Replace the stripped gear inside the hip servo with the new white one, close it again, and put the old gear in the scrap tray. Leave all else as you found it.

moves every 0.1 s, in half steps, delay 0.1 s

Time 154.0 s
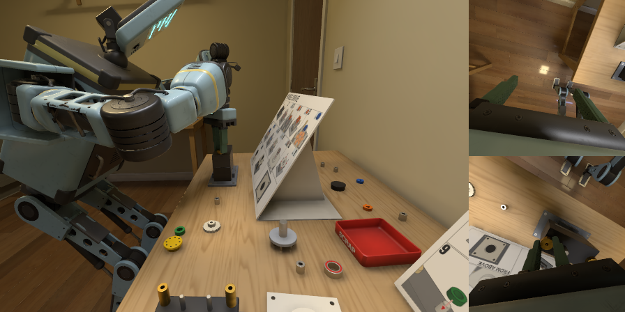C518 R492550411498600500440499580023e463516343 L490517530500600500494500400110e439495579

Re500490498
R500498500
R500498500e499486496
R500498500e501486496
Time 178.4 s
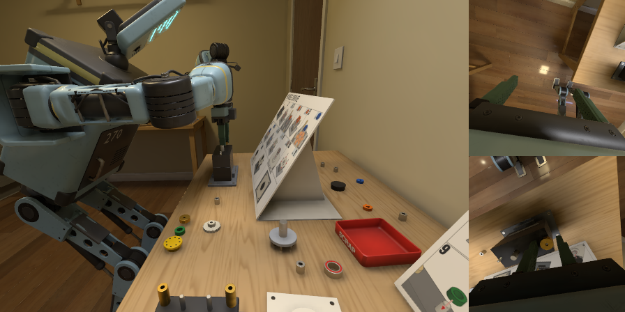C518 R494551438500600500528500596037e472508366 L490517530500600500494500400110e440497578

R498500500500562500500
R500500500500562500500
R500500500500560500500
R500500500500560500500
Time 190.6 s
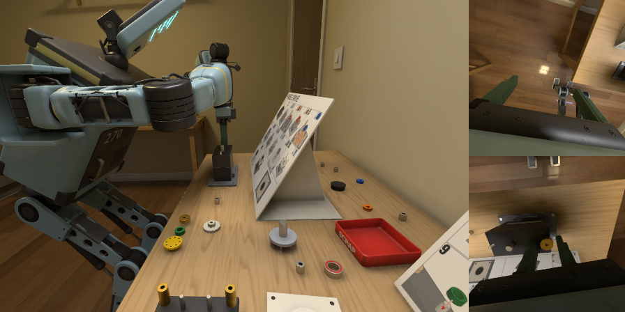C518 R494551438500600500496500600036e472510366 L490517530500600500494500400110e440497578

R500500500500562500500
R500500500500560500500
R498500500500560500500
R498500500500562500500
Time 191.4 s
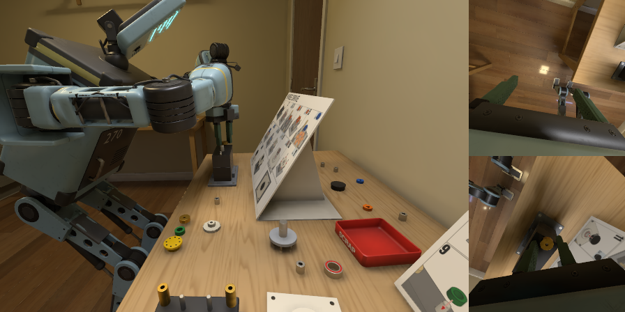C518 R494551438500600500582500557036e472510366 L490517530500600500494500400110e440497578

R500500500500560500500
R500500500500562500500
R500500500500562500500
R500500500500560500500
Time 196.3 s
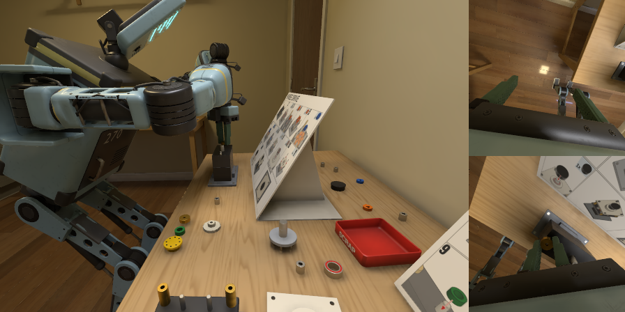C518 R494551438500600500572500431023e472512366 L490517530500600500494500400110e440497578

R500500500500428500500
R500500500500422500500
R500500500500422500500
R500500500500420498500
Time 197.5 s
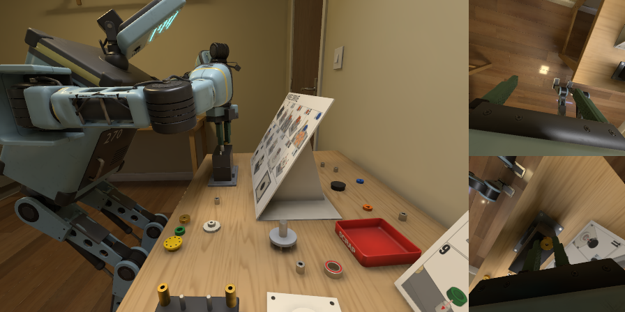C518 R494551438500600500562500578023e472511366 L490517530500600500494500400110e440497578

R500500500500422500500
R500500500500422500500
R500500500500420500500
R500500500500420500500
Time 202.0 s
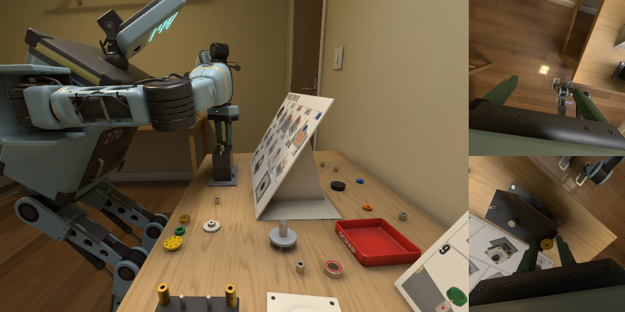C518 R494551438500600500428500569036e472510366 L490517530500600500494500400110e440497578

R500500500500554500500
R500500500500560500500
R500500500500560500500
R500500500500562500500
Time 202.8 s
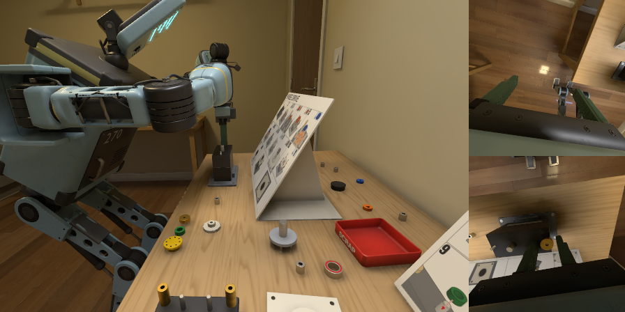C518 R494551438500600500501500600036e472510366 L490517530500600500494500400110e440497578

R500500500500562500500
R498500500500562500500
R498500500500562500500
R500500502500560500500
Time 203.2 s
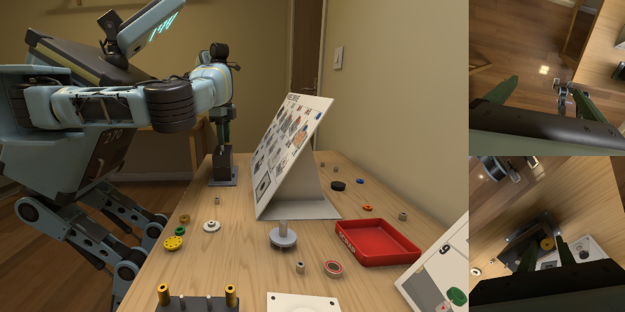C518 R494551438500600500545500589036e472510366 L490517530500600500494500400110e440497578

R502500502500560500500
R500500500500562500500
R500500498500562500500
R500500498500562500500
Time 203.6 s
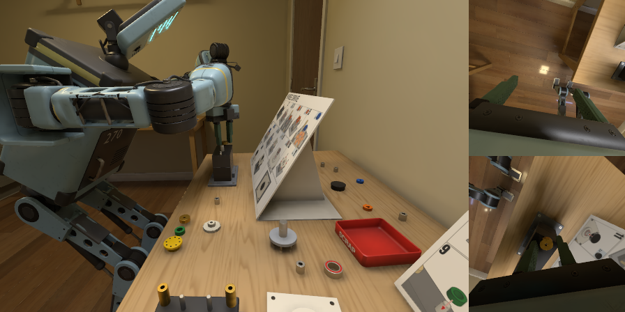C518 R494551438500600500580500559036e472511366 L490517530500600500494500400110e440497578

R500500500500562500500
R500500500500560500500
R500500500500560500500
R500502500500562500500
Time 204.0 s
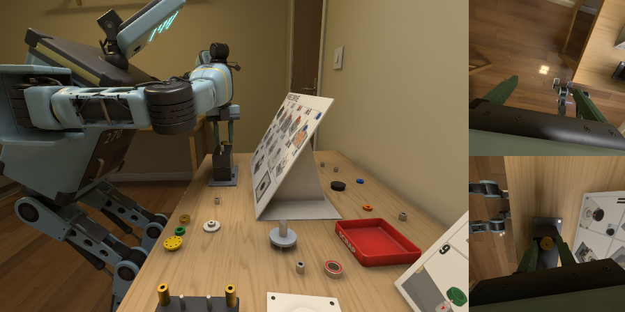C518 R494551438500600500599500517036e472511366 L490517530500600500494500400110e440497578

R498500500500562500500
R498500500500560500500
R500500500500562500500
R502500500500562500500
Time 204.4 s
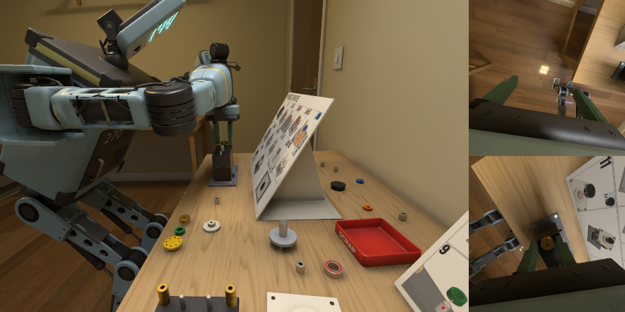C518 R494551438500600500594501466036e472512366 L490517530500600500494500400110e440497578

R502500500500562500500
R500500500500552500500
R500500500500528500500
hold
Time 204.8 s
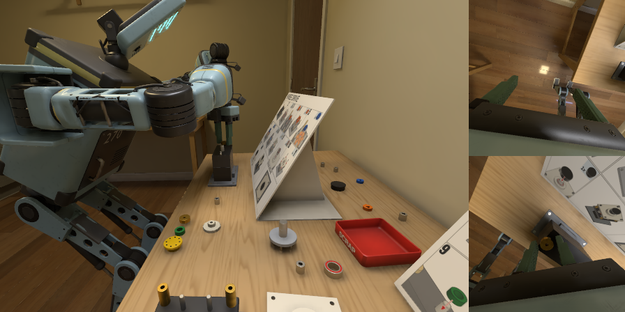C518 R494551438500600500574501433036e472512366 L490517530500600500494500400110e440497578

hold
hold
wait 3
R500500500498500500494
hold
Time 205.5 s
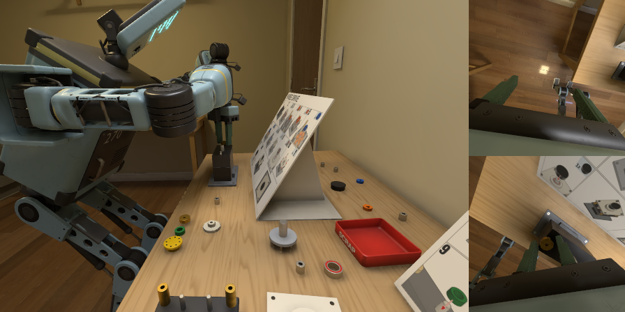C518 R494551438500600500572501430036e472512366 L490517530500600500494500400110e440497578

R500500502500500500494
hold
R500500500500500500494
hold
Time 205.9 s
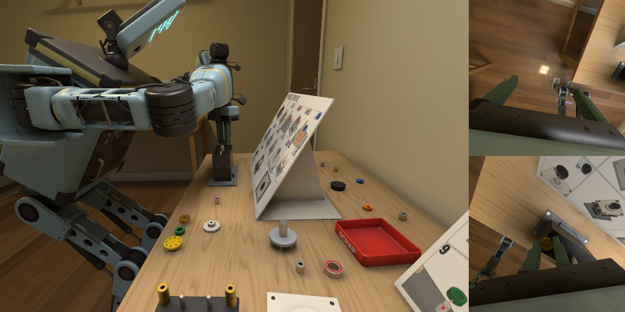C518 R494551438499600500572500430024e472512366 L490517530500600500494500400110e440497578

R500500500500500500494
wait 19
R500500500500486500500
R500500500500456500500
R500500500500432500500
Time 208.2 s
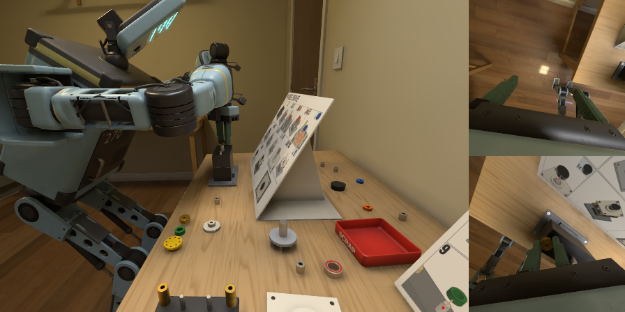C518 R494551438499600500575500433023e472512366 L490517530500600500494500400110e440497578

R500498500500422500500
R498498500502420500500
R498498500502422500500
R498498500500422500500
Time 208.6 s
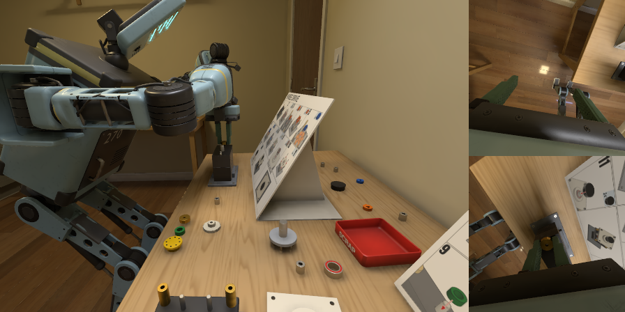C518 R494551438500600500598500482023e472512366 L490517530500600500494500400110e440497578

R500498500500420500500
R500498500500420500500
R500498500500420500500
R500498500500420500500
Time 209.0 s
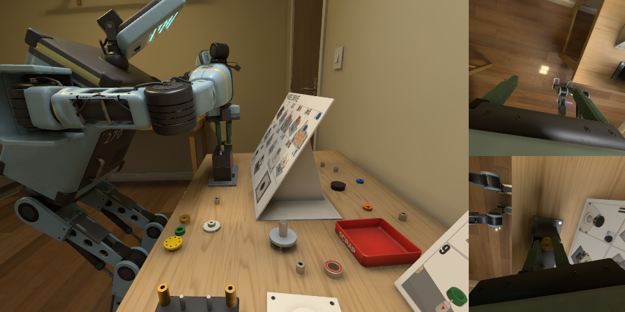C518 R494551438500600500591500541023e472511366 L490517530500600500494500400110e440497578

R500498500500422500500
R500498500500422500500
R500498500500420500500
R500498500500420500500
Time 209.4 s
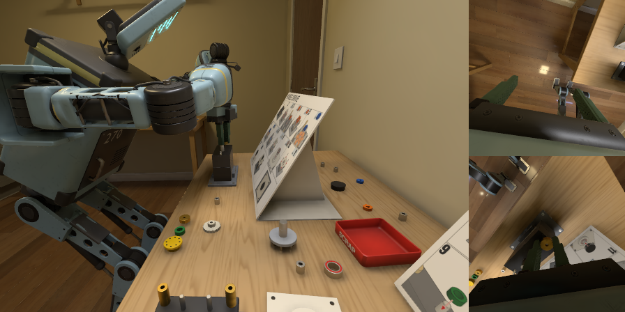C518 R494551438500600500553500585023e472511366 L490517530500600500494500400110e440497578

R500498500500420500500
R500498500500420500500
R500498500500422500500
R500498500500422500500
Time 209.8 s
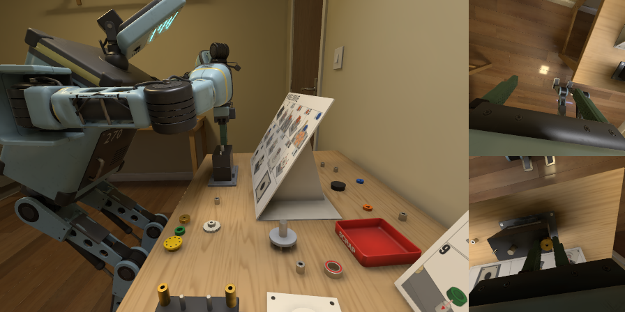C518 R494551438500600500495500600023e472511366 L490517530500600500494500400110e440497578

R500498500500420500500
R500498500500420500500
R500498500500434500500
R500498500500464500500
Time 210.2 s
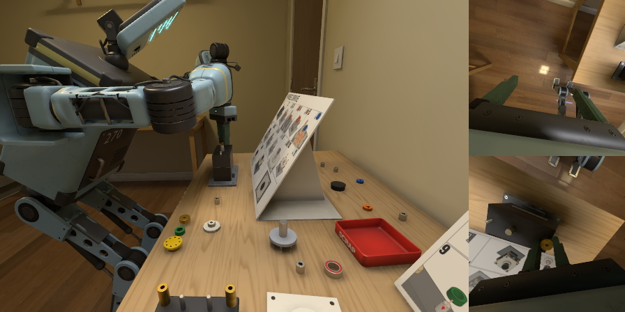C518 R494551438500600500435500576023e472511366 L490517530500600500494500400110e440497578

hold
hold
R500500500
hold
R500498500e500492498
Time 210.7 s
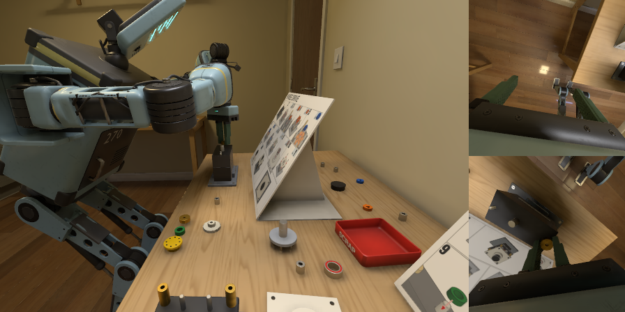C518 R494551438500600500428500569023e472510366 L490517530500600500494500400110e440497578

Re500486498
hold
R500500500
hold
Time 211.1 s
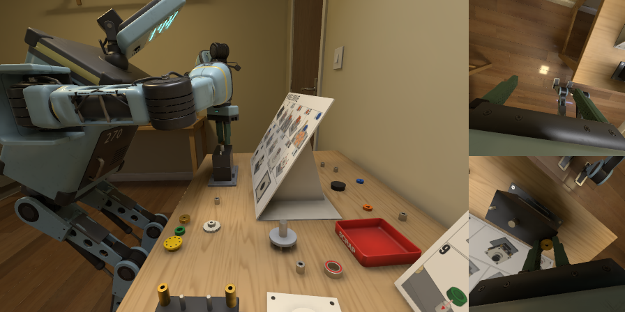C518 R494551438500600500428500570023e472509366 L490517530500600500494500400110e440496578

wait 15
R500500500500500500515
R500500500500500500513
hold
hold
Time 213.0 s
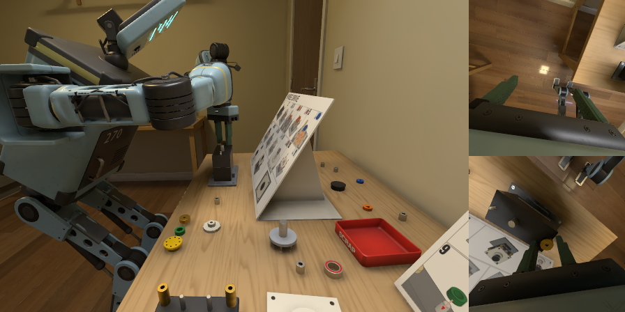C518 R494551438500600500428500570036e472509366 L490517530500600500494500400110e440496578

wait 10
R500500500500514500500
R500500500500538500500
R500500500500556500500
R500500500500562500500
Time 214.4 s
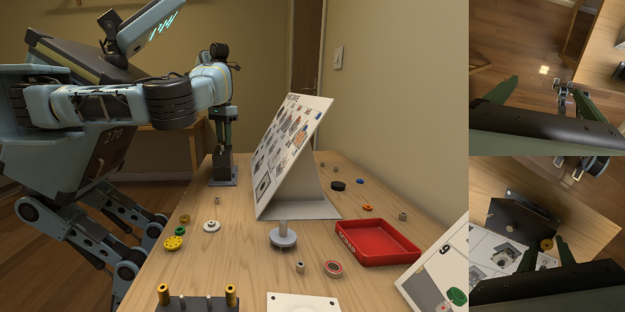C518 R494551438500600500442500582036e472509366 L490517530500600500494500400110e440496578

R500500500500562500500
R500500500500560500500
R500500500500560500500
R500500500500562500500
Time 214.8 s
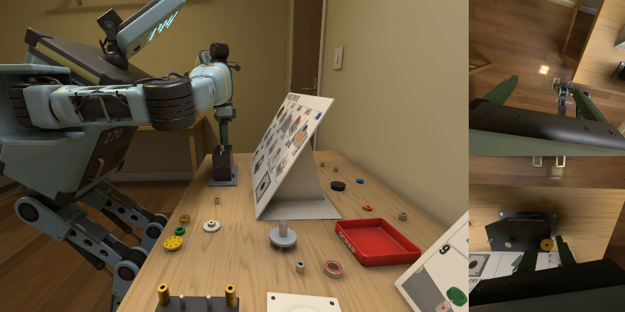C518 R494551438500600500491500600036e472509366 L490517530500600500494500400110e440496578

R500500500500562500500
R500500500500562500500
R500500500500562500500
R500500500500560500500
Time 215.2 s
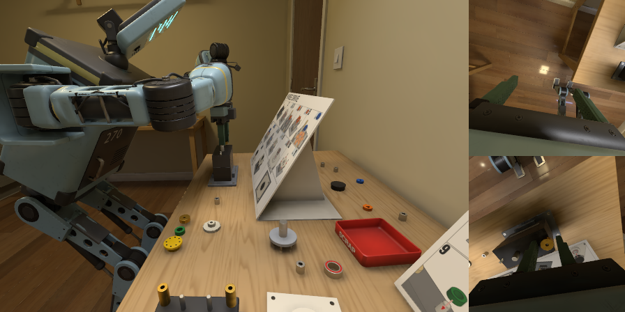C518 R494551438500600500532500595036e472510366 L490517530500600500494500400110e440496578

R500500500500560500500
R500500502500562500500
R500500502500562500500
R500500500500560500500
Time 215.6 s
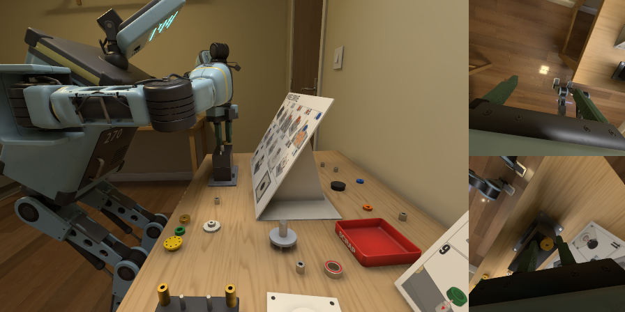C518 R494551438500600500575500566036e472510366 L490517530500600500494500400110e440496578

R500500500500560500500
R500500500500562500500
R500500500500562500500
R500500500500562500500
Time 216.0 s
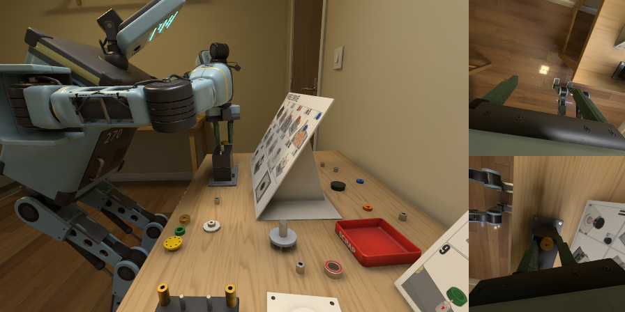C518 R494551438500600500597500526036e472510366 L490517530500600500494500400110e440496578

R500500498500562500500
R500500500500560500500
R500500500500560500500
R500500500500562500500
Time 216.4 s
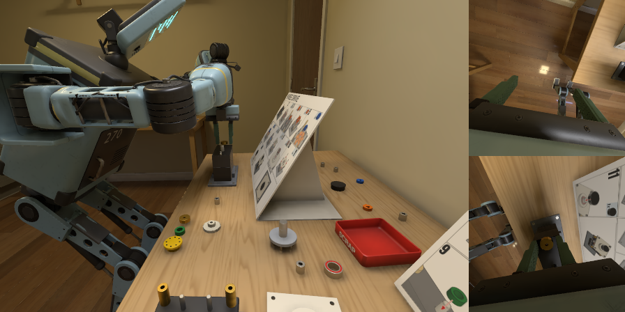C518 R494551438499600500599500486036e472511366 L490517530500600500494500400110e440496578

R500500500500562500500
R500500500500562500500
R500500502500562500500
R500500500500546500500
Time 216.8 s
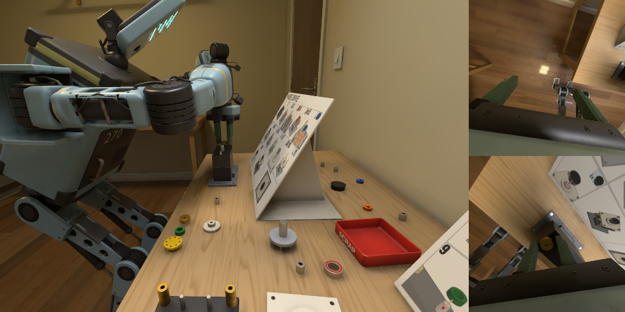C518 R494551438499600500582501442036e472511366 L490517530500600500494500400110e440496578

R500500500500522500500
hold
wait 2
R498500500
hold
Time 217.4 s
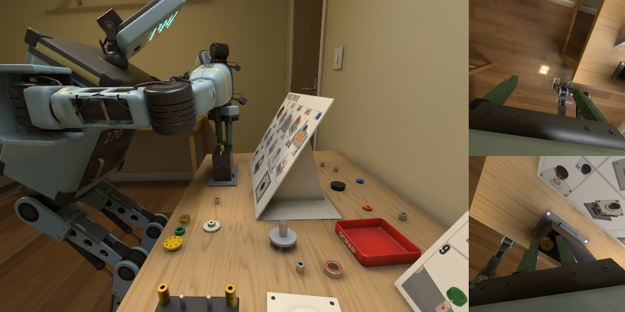C518 R494551438499600500572501430036e472511366 L490517530500600500494500400110e440496578

hold
hold
R500500500500500500494
hold
hold
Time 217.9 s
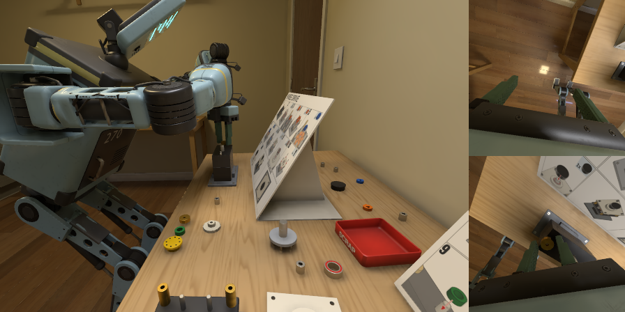C518 R494551438500600500572501430030e472511366 L490517530500600500494500400110e440496578

R500500500500500500494
hold
R500500500500500500494
hold
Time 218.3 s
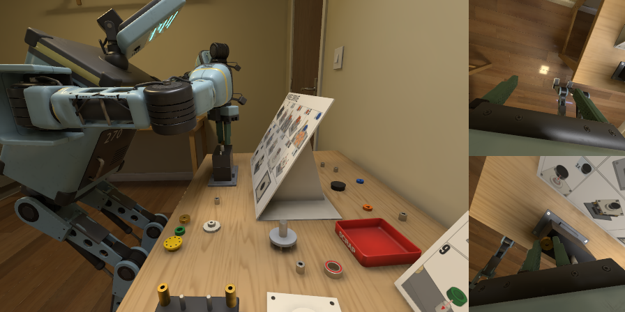C518 R494551438500600500572501430023e472511366 L490517530500600500494500400110e440496578

R500500500500500500494
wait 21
R500500500500482500500
R500500500500450500500
R500500500500428500500
